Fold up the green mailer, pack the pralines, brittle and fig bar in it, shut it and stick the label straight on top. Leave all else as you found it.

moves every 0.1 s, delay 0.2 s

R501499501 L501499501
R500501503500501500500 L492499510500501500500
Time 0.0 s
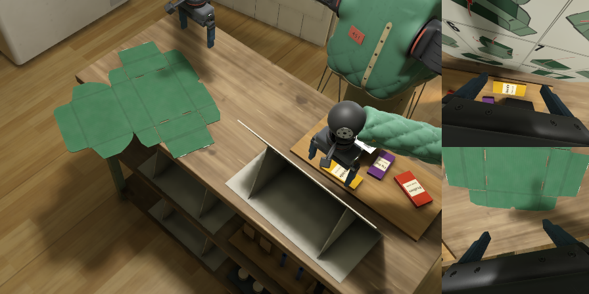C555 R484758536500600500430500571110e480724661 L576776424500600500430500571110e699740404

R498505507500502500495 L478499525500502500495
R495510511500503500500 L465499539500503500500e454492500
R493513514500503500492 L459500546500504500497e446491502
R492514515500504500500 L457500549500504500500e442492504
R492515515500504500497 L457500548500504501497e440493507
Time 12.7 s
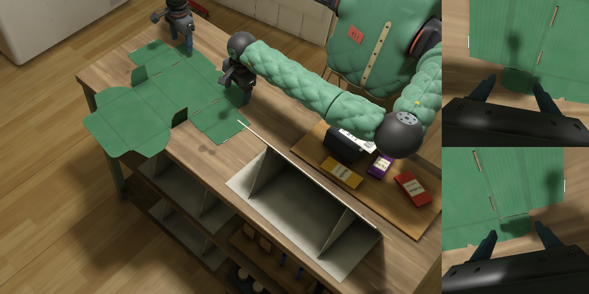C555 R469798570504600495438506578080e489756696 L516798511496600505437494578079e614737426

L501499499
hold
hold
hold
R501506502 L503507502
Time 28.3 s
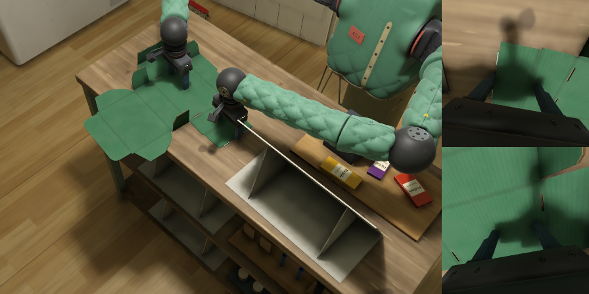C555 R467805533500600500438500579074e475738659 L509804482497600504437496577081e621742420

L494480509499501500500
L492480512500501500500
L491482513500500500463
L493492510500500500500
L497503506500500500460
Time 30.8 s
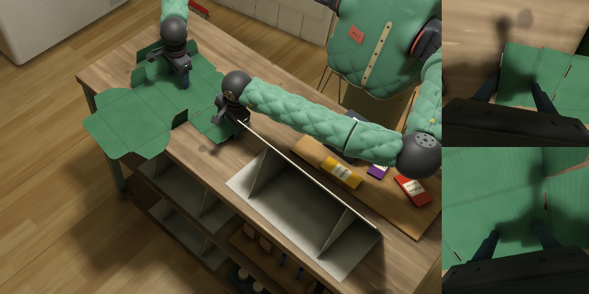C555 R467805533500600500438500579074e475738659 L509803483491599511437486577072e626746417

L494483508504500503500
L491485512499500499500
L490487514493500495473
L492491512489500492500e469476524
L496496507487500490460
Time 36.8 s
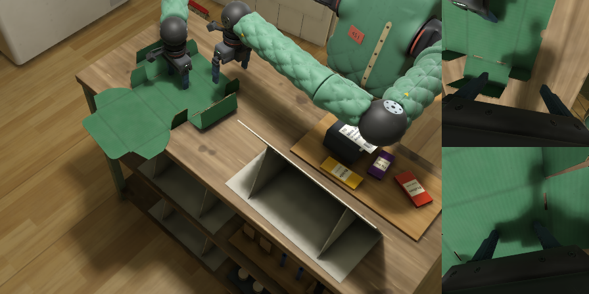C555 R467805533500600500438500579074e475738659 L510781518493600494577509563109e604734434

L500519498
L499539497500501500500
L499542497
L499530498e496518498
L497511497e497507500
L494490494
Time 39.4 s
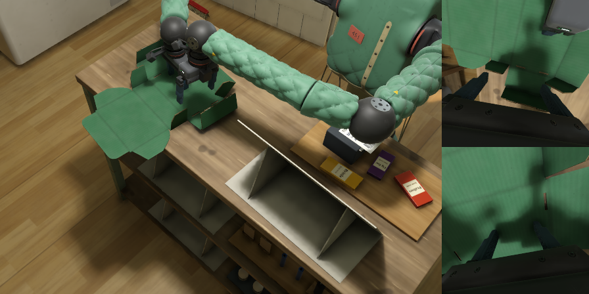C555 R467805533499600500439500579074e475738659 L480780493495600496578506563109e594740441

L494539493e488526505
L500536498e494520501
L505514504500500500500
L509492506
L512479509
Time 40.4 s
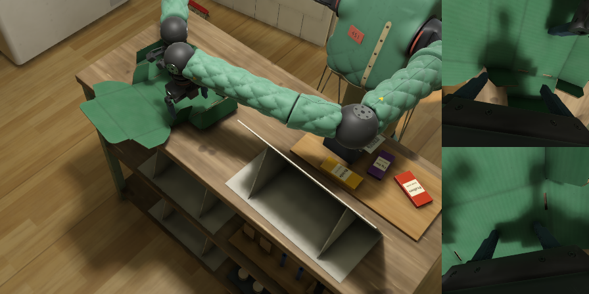C555 R467805533500600500438500579074e475738659 L480787493507600507577490563110e593746440

L521495517505500493500
L521498517506500492500
L519500515506500492500
L516501513506500493500
L514502511
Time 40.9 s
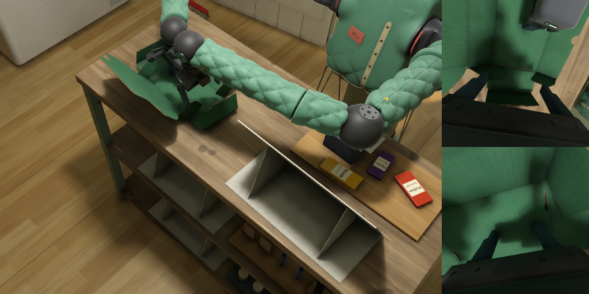C555 R467805533499600500438500579074e475738659 L491783501516598513576479562109e594746439

L512503509e498505500
L509502507e498502501
L506500504
hold
hold
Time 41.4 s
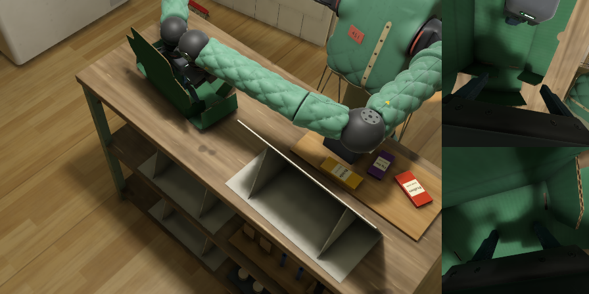C555 R467805533500600500438500579074e475738659 L496784506520597516575474561109e596747438

L502500500501500499500
hold
L502501500500500500500
L502505501495500506500
L503510502491500511500
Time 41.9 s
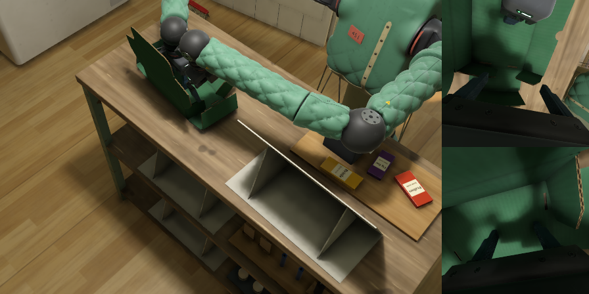C555 R467805533500600500438500579074e475738659 L497784506520596517575474561109e596747438

L503510501493500509500
L501508500497500505500
L498505498
L497505497501500499491
L496505496
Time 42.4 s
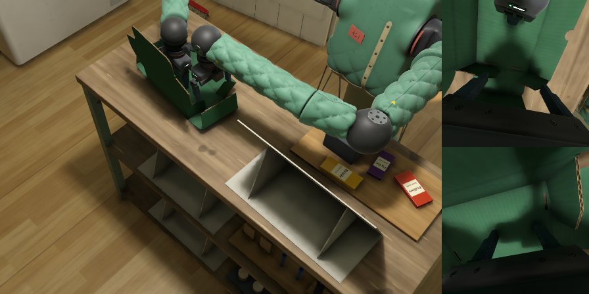C555 R467805533499600500438500579074e475738659 L497787506508599507577490563108e598745435

L495505496501500499482
L495506495
L496507496500500500491
L496507496499500501500
L496507497498500502491
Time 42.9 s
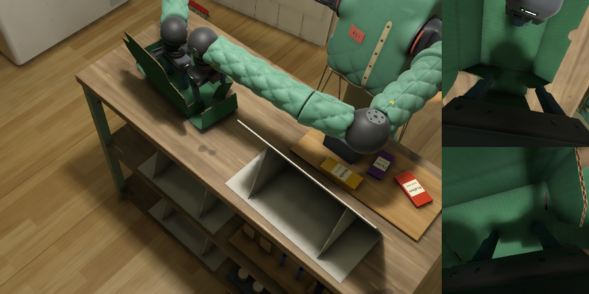C555 R467805533499600500438500579074e475738658 L494787504508599507577489563080e598746436

L496508496498500502500
L496507497498500503492
L496508496497501504500
L497508496496501505492e500499500
L498510498497500504500
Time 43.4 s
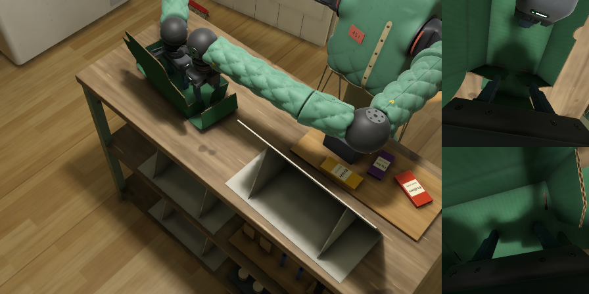C555 R467805533499600500438500579074e475738658 L492788503503600502578496563061e598745436

R501507500 L499511499499500502491
R501491500
R501470500e502491498 L501509500501500499497
R502449500e504483498
R501442502499500500506e505483500
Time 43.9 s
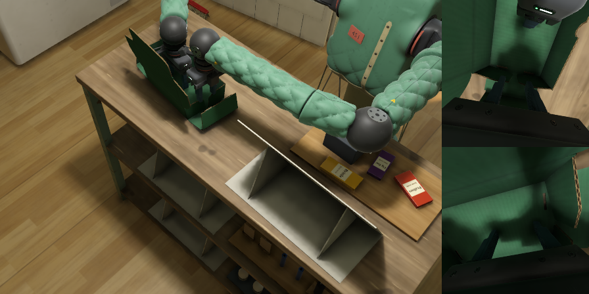C555 R466800533500600500439500579074e476736659 L491790502500600500578500563037e599744436

R493448511497500498500e506492512
R484460521494499495517
R475475531490499492500
R468486538487499490527
R467497541486499489500e510531541
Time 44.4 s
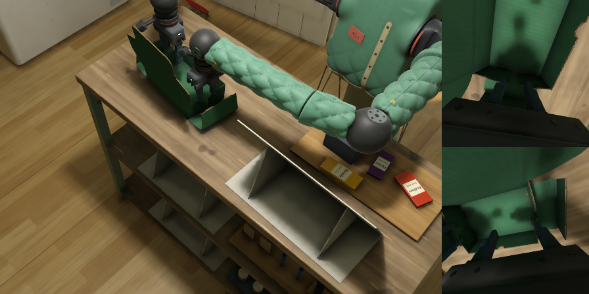C555 R460776541507599491438511578074e480735670 L492790502500600500578500563038e598744436

R470504537485499488528e511529537
R479521527484500487500
R488537516484500486500
R497543505487500489500
R504536496492500494500
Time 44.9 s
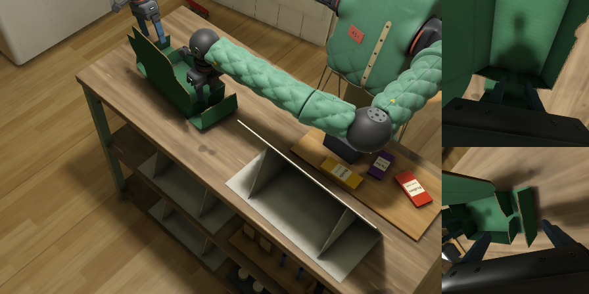C555 R446785558530588463444547568105e486753690 L492790502500600500578500563038e599744435

R506522494496501497500
R503508497
hold
hold
hold
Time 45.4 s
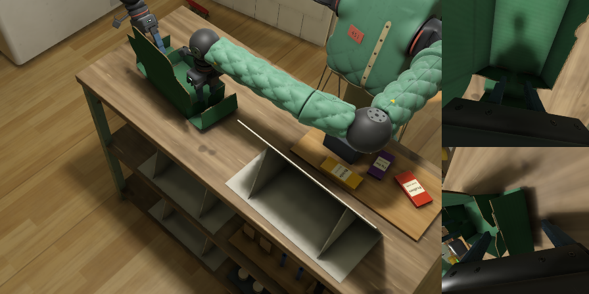C555 R447795557535583456448556565105e487758693 L492790502500600500578500563038e599744435

R506501494500499500500 L501508500501500499500
R511502488 L501508500502500498497
R511500487499500499500e495496491 L502508500502500498500
R509496491498500499500e497496494 L502508499502500497500
R506488495496500498500e498498496 L501507500502500497500
R504482497495500496496e499499498 L501507500502500498500
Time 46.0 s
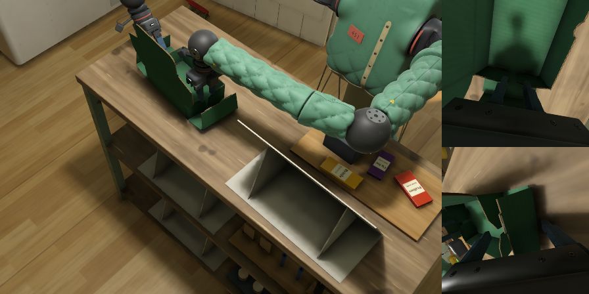C555 R450796552536582456448557564105e486756691 L492790502503600503578496563033e598745436

R504477496494500495500e498498496
R506475494493500494495
R508477492493500494500
R509482490493500494494 L500507500
R511486487493500495500
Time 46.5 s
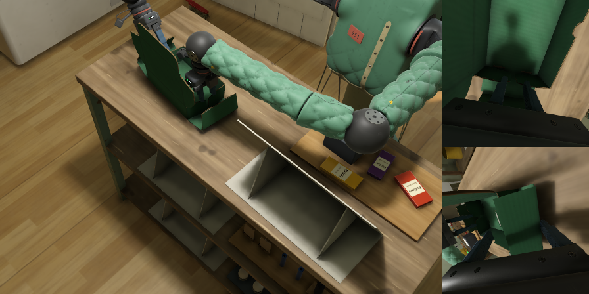C555 R453786550542574448453567558098e486756691 L492790502506600505578493563033e598746436

R512492486494500496475
R510500489
R505507494499500499473
R500509498
R498508500501500501500 L500507500500500500500
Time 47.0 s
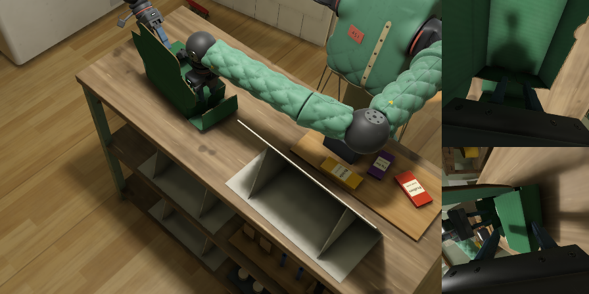C555 R457783544547566442458575551058e485757690 L492790503506600505577493563033e598746436

R499505499505500504500
R501504497509500507500e494489487
R502505495514500512500e492482481
R501507495519500516500
R500510495524500519500
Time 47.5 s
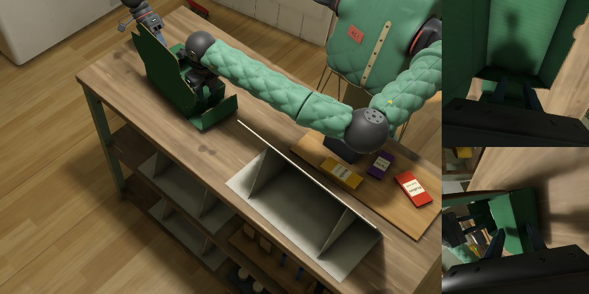C555 R456787544542575448453567558045e484753686 L492790503506600505577492563033e598746436

R500512495526500522500
R500513496525501527500e491469465
R498513499521502530490
R496509502508502526500
R494507505494501521478
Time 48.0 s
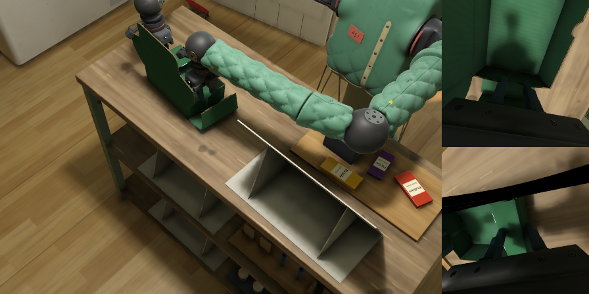C555 R456794541505599486437514577045e479739671 L492790503506600505577492563033e598746436

R494506507487500519500
R496507505485500519490
R497509504485501519491
R498511502486500517500e509520524
R499509502492500511500
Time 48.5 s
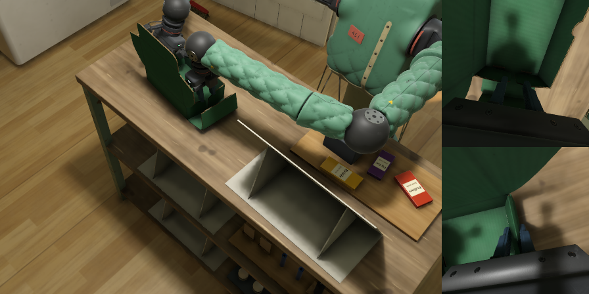C555 R453797543467590473437500578016e484748685 L492790502506600505577493563033e598746436

hold
hold
hold
hold
hold
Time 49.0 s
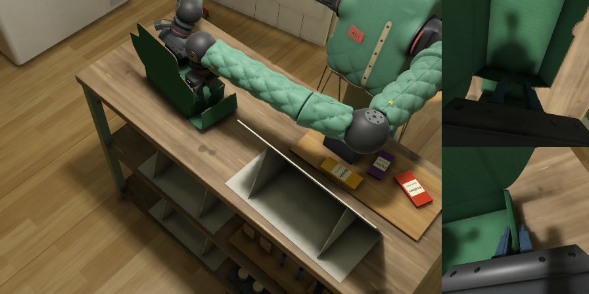C555 R453799543456582463437500578016e486751689 L492790502506600505577493563033e597746436

R499500502500500501497
R499500503
R499500503501500500500
R499501503501501500497
R499505502
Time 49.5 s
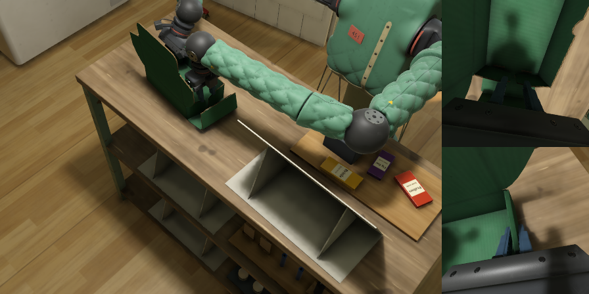C555 R452800544455581463437501577014e486752690 L492790502506600505577493563034e597746436

R499510502
R499515502501500500500
R499518502501500500497
R499521502
R499523501
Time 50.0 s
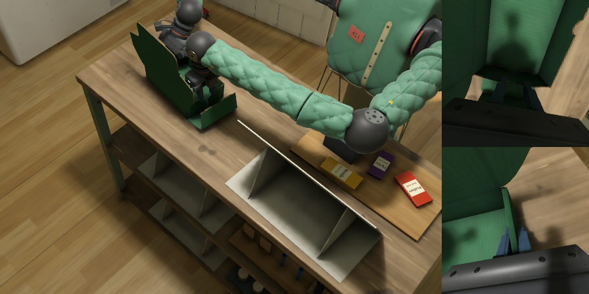C555 R452802544455582464437500578011e486752689 L492790502505600504577493563034e597746436

R499522500
R498521498
R498520498
R497519499
hold
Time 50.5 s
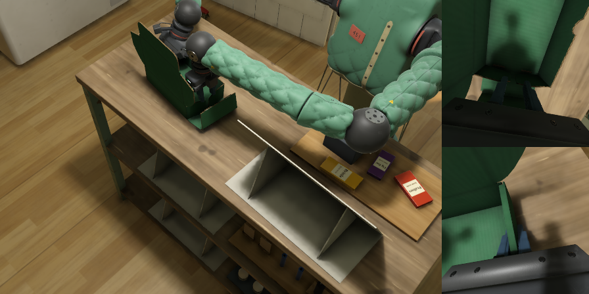C555 R453803545458585467437500578011e485752688 L492790502506600505577493563033e597746436

hold
R497515499 L505486502
R497512499 L509467504501498500509
R498508499 L511463502502490500500e508482498
R498505499 L510476499503480500517
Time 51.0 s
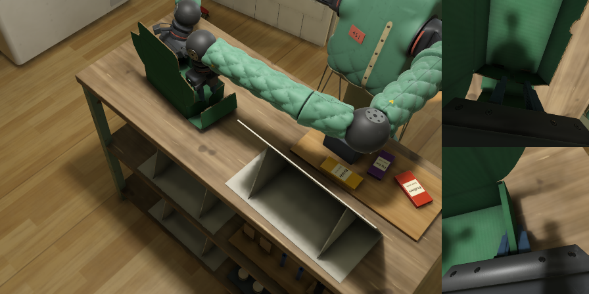C555 R453804545459585467437500578010e485752688 L494784503506600505577492564035e598744436

R499502499 L508486496504473500500
R500499499 L506492496505471500510
L505494497506470499500e509501492
R500500500497499504497 L505495497506469499509e510499492
L505495497505470500500
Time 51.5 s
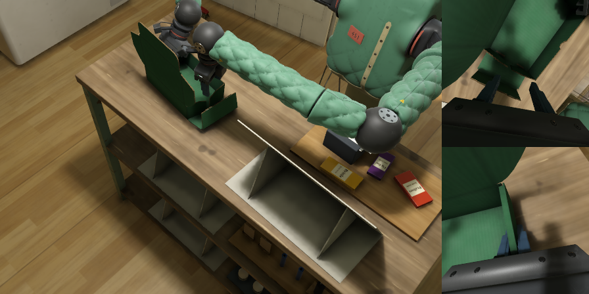C555 R453803545457583465437500578010e486753689 L496777502502599515539485591062e605740432

L505496495505469500510
R500502500499500502500 L504496494505469500500
L504498494506470500510e512499492
L504498494506469500500
L505498494505469499509
